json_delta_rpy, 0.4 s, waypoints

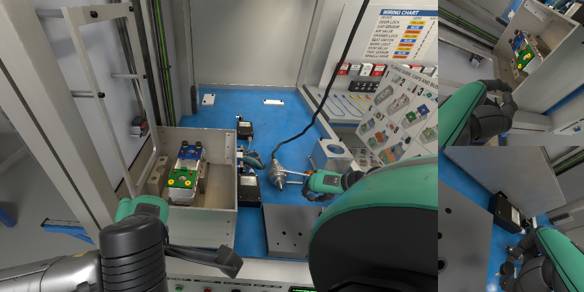R 256 -560 906, 23 -24 -94, 88 47 9, 9, tips 15 30 124, 16 63 126, 6 44 65, -10 42 59, -22 41 53. L 319 -63 1073, 26 25 -93, -83 55 -9, 0, tips 33 -78 95, 29 -110 121, 5 -40 64, -10 -37 59, -22 -38 54. Base. Head -36 36. Camera 83 -51 1437, 65 -47 -60, -58 -81 2

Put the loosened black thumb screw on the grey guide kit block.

{"right": {"position": {"x": -9.5, "y": 6.0, "z": -32.5}, "rotation": {"roll": -0.4, "pitch": -0.2, "yaw": -0.3}, "grip": 0.00, "thumb": {"thumb_x": 2.0, "thumb_y": 6.0, "thumb_z": -2.0}, "index": {"index_x": 0.8, "index_y": -6.5, "index_z": -1.5}, "middle": {"middle_x": -0.1, "middle_y": 0.2, "middle_z": -0.6}, "ring": {"ring_x": -0.2, "ring_y": 0.0, "ring_z": -0.7}, "little": {"little_x": 1.0, "little_y": 0.0, "little_z": 1.0}}, "left": {"position": {"x": 0.1, "y": 0.1, "z": 0.0}, "rotation": {"roll": 0.0, "pitch": 0.0, "yaw": -0.1}, "thumb": {"thumb_x": 0.2, "thumb_y": -0.3, "thumb_z": 0.4}, "index": {"index_x": 0.6, "index_y": 0.5, "index_z": 0.0}, "middle": {"middle_x": 0.0, "middle_y": 0.0, "middle_z": -0.1}, "ring": {"ring_x": 0.2, "ring_y": -0.2, "ring_z": 0.7}, "little": {"little_x": 0.1, "little_y": 0.0, "little_z": -0.1}}, "base": {"forward": 0.0, "left": 0.1, "turn_left": 0.0}}
